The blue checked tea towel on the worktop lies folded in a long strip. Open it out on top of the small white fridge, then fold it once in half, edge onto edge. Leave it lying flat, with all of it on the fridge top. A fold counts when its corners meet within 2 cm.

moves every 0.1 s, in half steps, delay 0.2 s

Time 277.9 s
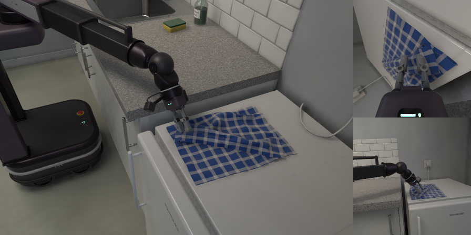C542 R509642398534579448429558541017e471604437

R500516503500474575500
R500512503509482558500
R500506503508490538500
R500502500504496517500
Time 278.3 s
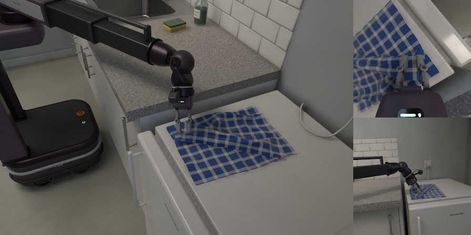C542 R509645399502583445402513516017e485604440

R500502500502500506500
hold
hold
hold
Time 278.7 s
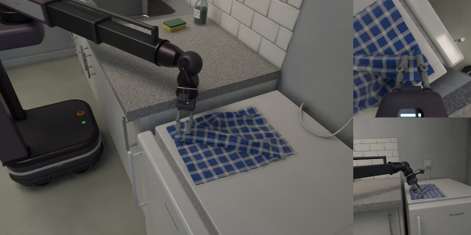C542 R509645399493585447401500513017e491604439

R504506499507502499500
R506514498516502497500
R507520496525502495500
R505524496532502494500
R502522496536502496500
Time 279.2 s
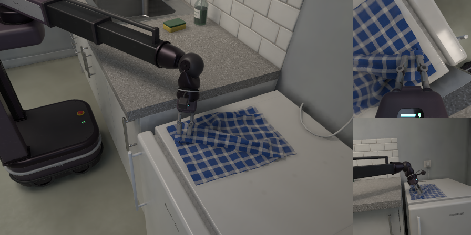C542 R510647399494589454401501514017e492604436

R501520494536500496500
R500512497529500494500
R499508498520500496500
R500504500512500498500
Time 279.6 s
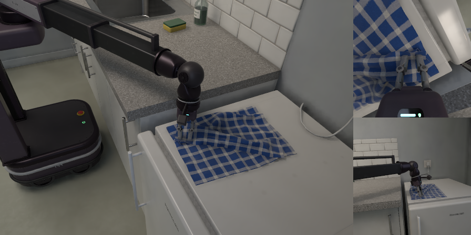C542 R510652398497597478401500515017e492604425

hold
hold
hold
R500500500500500500491
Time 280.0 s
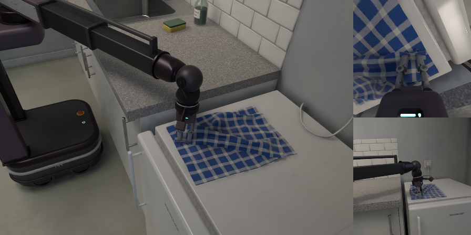C542 R510652398498599485401500515017e491604420

R501500502500500500491
R503502500500500500492
hold
hold
hold
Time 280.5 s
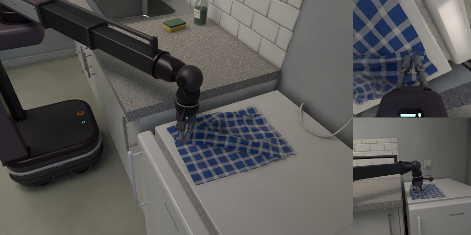C542 R510652398498599485401500515008e491604420

hold
hold
hold
hold
R502500499
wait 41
R500498500488500502500
R500494500478498502500
R501486502467498504500
R501478502458498506495
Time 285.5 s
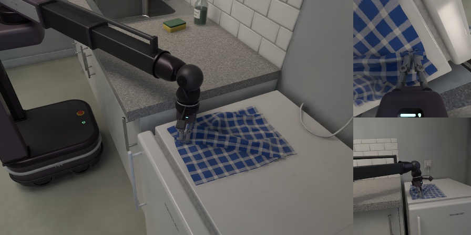C542 R510652398497598481401500515007e491604421

R501476502463498505500
R501480502473498505500
R500488500484498503500
hold
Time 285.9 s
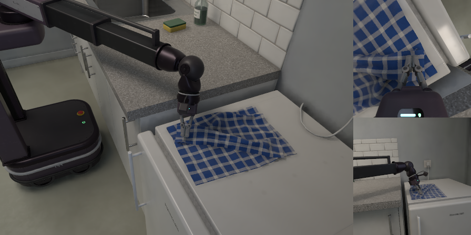C542 R510648398495590456401500513000e492604433

hold
hold
hold
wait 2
R501500502498510501519
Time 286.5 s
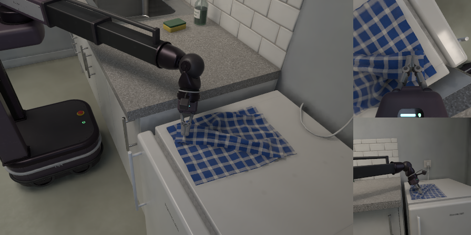C542 R510647398494588452401500513000e492604435

R503498503498520501500
R504498505498532501500
R502500506500540500500
R503504503503544497500
R501508502509542495500
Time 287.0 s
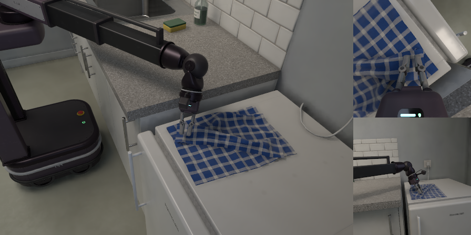C542 R510646399487587453403500526016e496604435

R500514500518536490500
R497520497524526485500
R496520495529514481500
R496518495530504480500
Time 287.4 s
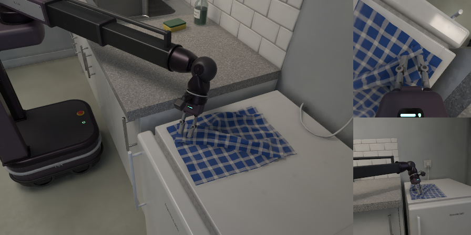C542 R511648399478591464416500554019e501604430

R499512498524500482500
R499506498517500486500
R500502500509500492500
R502502499
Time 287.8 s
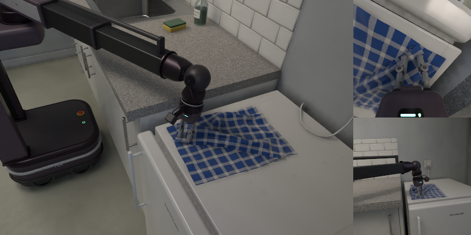C542 R510652398489598484419500559019e495604421

hold
hold
R500502500500500500490
R500502500500500500490
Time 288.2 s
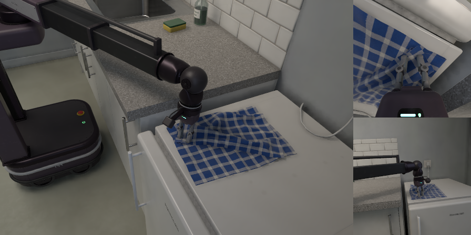C542 R510652398492599489419500559019e494604419

R500502500500500500491
R502502499500500500493
R502502499498498501495
R502502499498498501495
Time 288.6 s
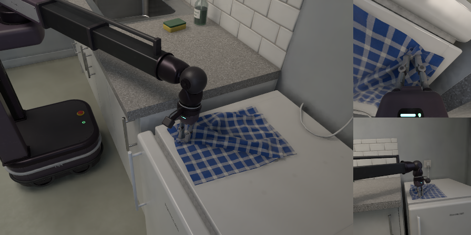C542 R510652398492599489419500559011e494604418

hold
hold
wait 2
R502502499500500500490
hold
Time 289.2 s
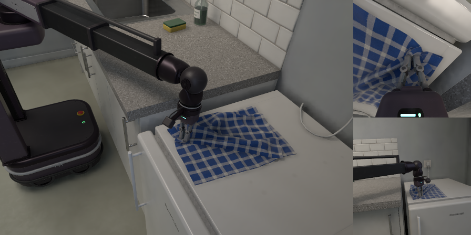C542 R510652398492599489419500558005e494604418

hold
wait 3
R503498497491500505500
R504494499482500513500
R506488501471498519500
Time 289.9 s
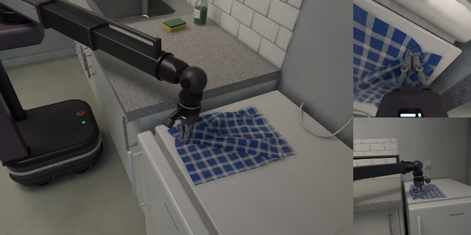C542 R510652399492599490419500558002e494604418

R506480501464494522500
R506472495458492519500
R508468491459488513500
R507470489466488510500
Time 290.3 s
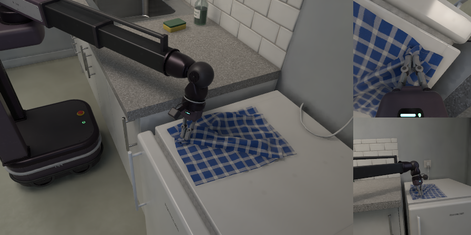C542 R510650398481594472418501557002e499604426

R505478491477490506500
R503488495487494503500
R500494497
hold
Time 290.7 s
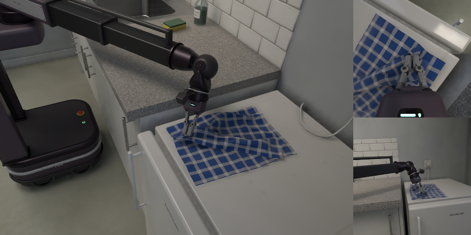C542 R512644396478583448413507549002e502604435

hold
R500500500
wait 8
R501492494493496498500
R500484487485492497500
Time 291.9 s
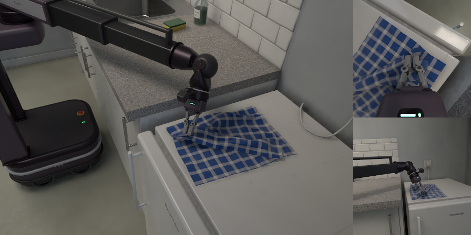C542 R512644396478581446413508548002e502604435

R498476476476486499500
R499470462470480499500
R503468448472476497500
R506474438479472497500
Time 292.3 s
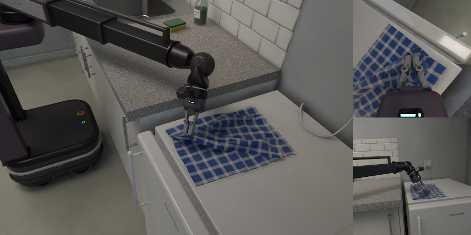C542 R512640392483574435410515540002e500604437

R509486433489470496500
R511498431499468493500
R512514433512472493500
R514526439523478496500
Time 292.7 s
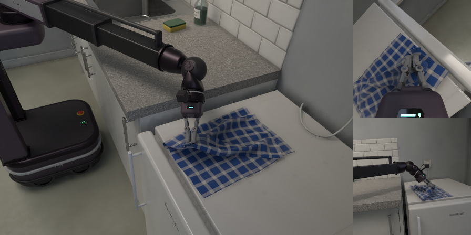C542 R513636379500566424404521519002e494604431

R514528452526484500500
R511524470521490501500
R504512486
R500504497504498499500
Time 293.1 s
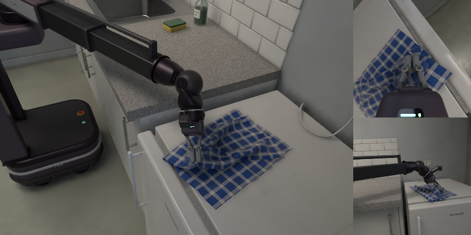C542 R516641367512576436403522508002e491604415

hold
R500498500500500500500
hold
R501500502
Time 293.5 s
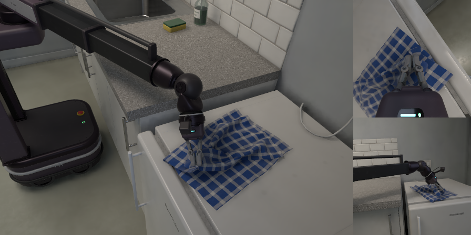C542 R516642366513578439403522507002e491604411

hold
hold
R498508501507502505500
R497516505515502511500
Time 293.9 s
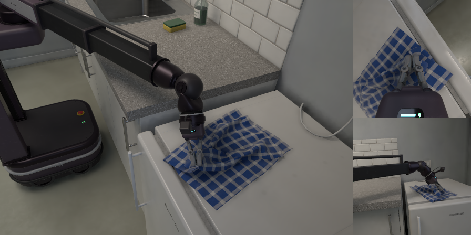C542 R517642366513578439403522507002e491604411

R496524508526504515500
R496530511533504517500
R496530508537504516500
R497528505538504515500
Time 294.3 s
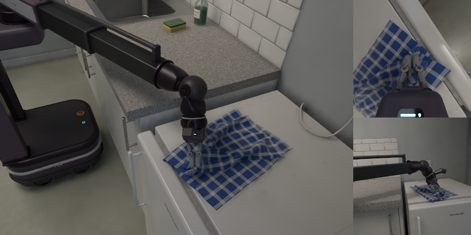C542 R516646367505586449401513512002e493604409

R498522501540502508500
R498518501538500502500
R500512500533500499500
R501506502524500498500
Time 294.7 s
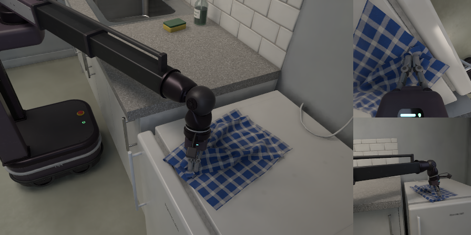C542 R515651368497597475401500515002e498604398

R501504502513500497500
R501504502504500499500
hold
hold
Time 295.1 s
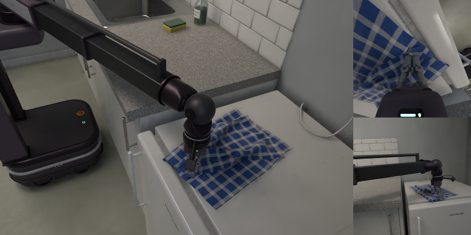C542 R515652368498599489401500515002e498604390

R503502500500500500519
hold
hold
R500502500
hold
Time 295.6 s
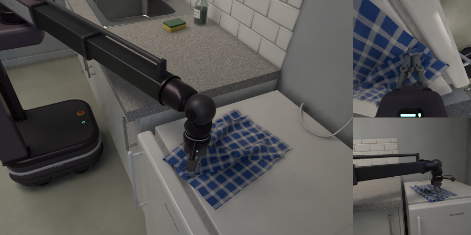C542 R515652368498599490401499515007e498604390

hold
R502500499494500499500
R503500500487500500500
R503496503478502502500
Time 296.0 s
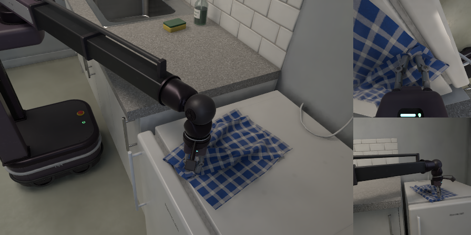C542 R515652369498599490401499515020e498604390

R503490503470502504500
R508482506463500505500
R512476514461500506500
R514476520465500505500
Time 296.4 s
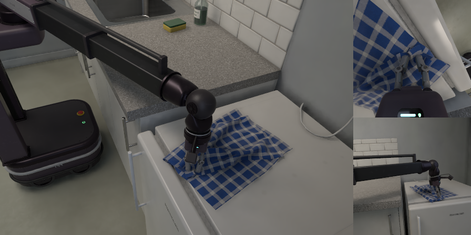C542 R515652369496597476401500516020e498604396

R514480517474500503500
R510486512483500501500
R504494505
hold
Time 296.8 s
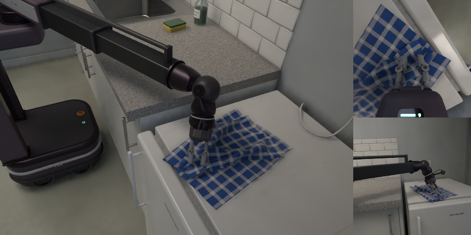C542 R518647372493588454401500515021e502604410

hold
hold
R502496499496492501509
R506494498493484501500
R507492496490476501500
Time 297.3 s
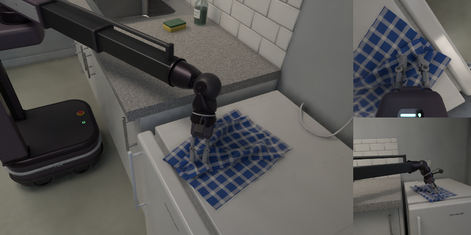C542 R519646373493587451401500516021e502604411

R509490495490470501500
R509494492493466501500
R511498491497464503500
R512502490503462503500
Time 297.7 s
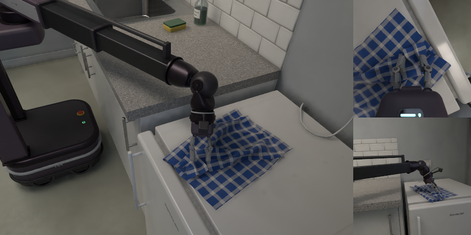C542 R520645372501584445400500499030e500604414

R511506491505464503500
R508510491511470501500
R506514492517478502500
R503520495524488506500
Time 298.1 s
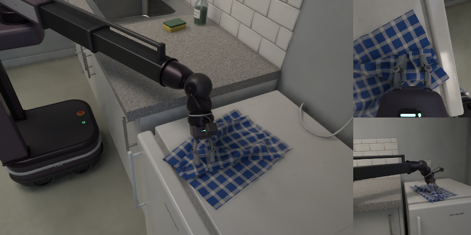C542 R522645370514584448404498472030e496604411

R502522496526498510500
R502518496523500509500
R500512497518500509500
R500504500509500505500
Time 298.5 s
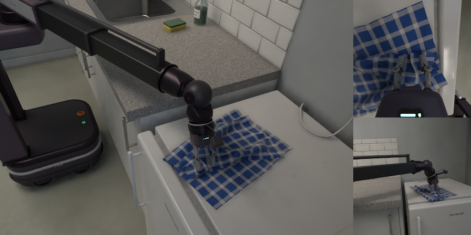C542 R523649369515592463407500463030e497604403

hold
hold
hold
hold
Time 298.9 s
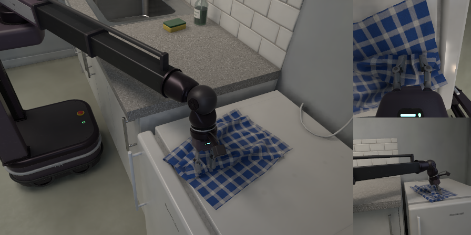C542 R523650368511595471407499462030e499604399

R500500500500500500490
R500500500500500500490
R500500500500500500490
R500500500500500500478
hold
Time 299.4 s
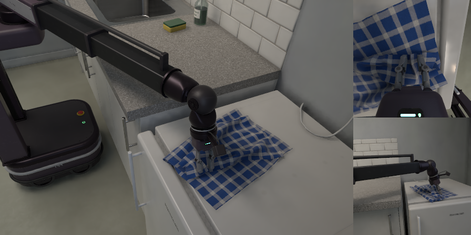C542 R523650368511595471407499463020e499604399

hold
hold
hold
hold
